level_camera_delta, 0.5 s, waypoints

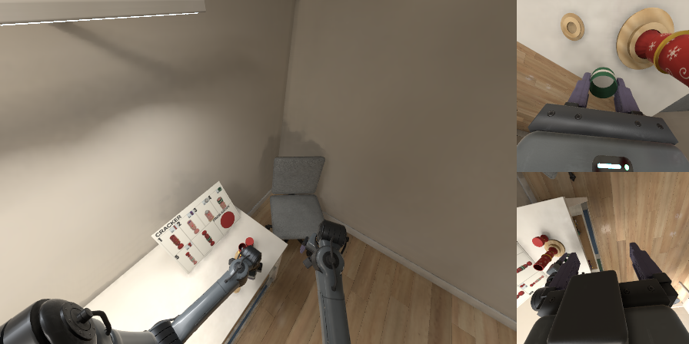R 220 707 231, 0 100 0, 78 0 -62, 94. L -28 945 245, 0 100 0, 23 0 97, 44. Base. Camera 1027, 0 71 70, 100 0 0

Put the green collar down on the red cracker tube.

L492384513500500500496
